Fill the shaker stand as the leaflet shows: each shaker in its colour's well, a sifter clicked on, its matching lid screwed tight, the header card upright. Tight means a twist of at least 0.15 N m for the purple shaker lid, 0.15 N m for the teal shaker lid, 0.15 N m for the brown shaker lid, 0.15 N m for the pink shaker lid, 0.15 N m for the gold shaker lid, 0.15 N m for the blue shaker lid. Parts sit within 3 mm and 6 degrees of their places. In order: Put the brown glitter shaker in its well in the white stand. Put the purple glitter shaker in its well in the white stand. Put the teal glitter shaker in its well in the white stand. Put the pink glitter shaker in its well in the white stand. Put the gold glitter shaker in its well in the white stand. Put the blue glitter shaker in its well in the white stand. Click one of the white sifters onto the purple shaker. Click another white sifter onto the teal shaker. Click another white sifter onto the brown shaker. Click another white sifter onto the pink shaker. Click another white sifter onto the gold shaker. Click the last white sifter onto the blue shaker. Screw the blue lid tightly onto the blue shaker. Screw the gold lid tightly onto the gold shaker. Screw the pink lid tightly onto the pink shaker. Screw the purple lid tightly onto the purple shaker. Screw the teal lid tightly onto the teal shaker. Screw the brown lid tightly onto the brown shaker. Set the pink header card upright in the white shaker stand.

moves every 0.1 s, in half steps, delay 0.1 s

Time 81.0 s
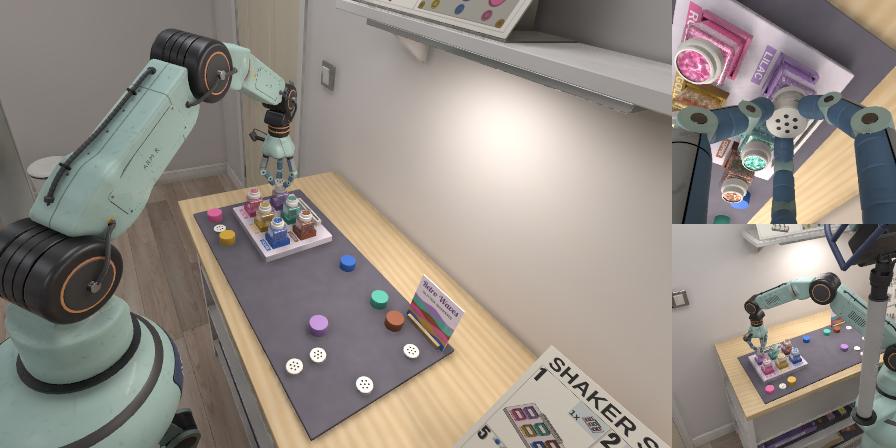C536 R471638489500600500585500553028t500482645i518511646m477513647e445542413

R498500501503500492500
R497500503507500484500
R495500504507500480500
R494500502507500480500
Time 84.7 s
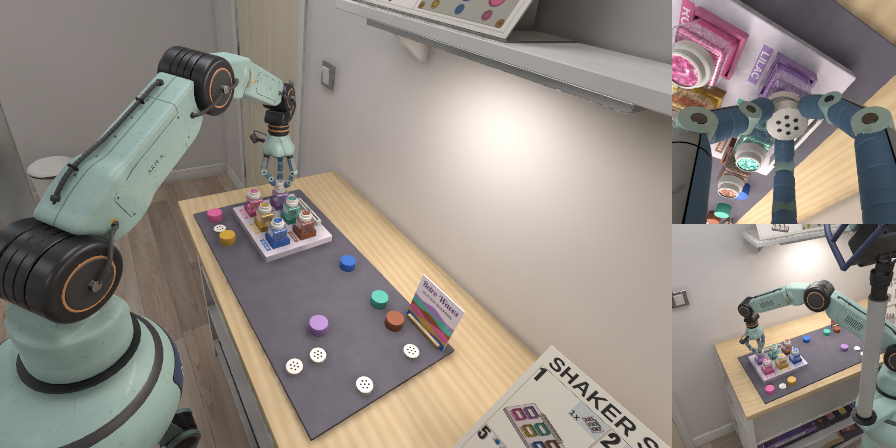C536 R472640491503600491585503553027t500483645i519511646m478513646e444550418

R500506489522500502500
R501506493529500501500t499511495m524490489
R500506496524500501500
R499508498513500501500
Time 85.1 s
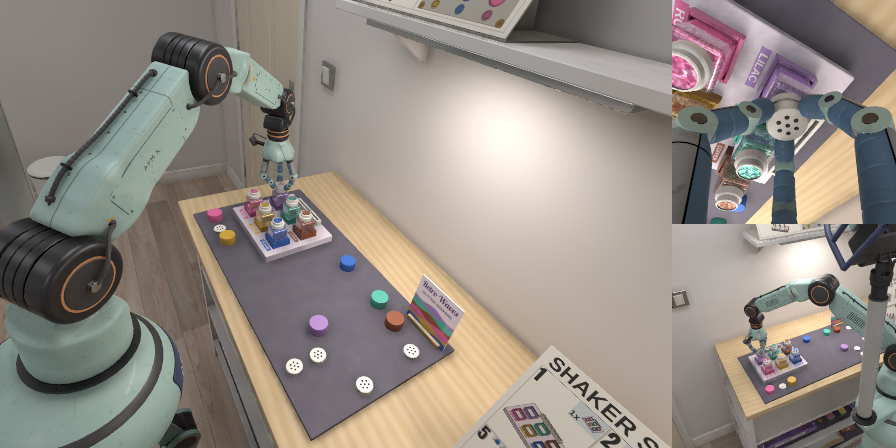C536 R472641489502600503585496553027t500483645i519511646m478513646e445542413

R500510500
R500510500502500499500
hold
R500500500
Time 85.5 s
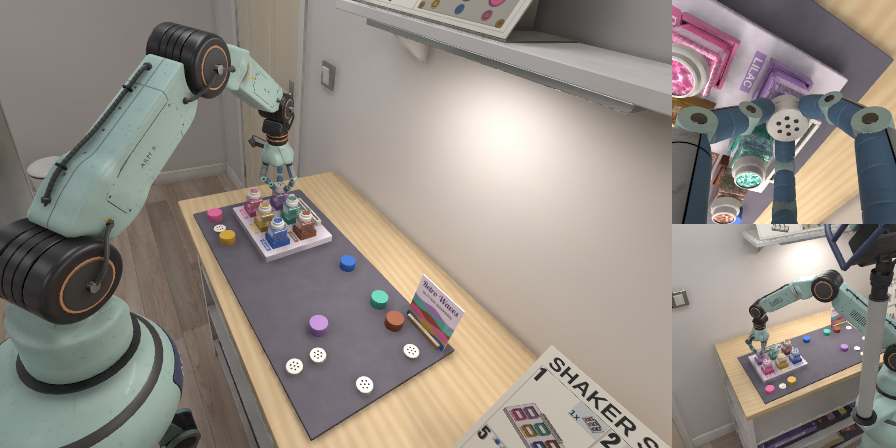C536 R472642489503600510585493553027t500483645i519511646m478514646e445539411

R501500502498500501500
hold
hold
R500502500
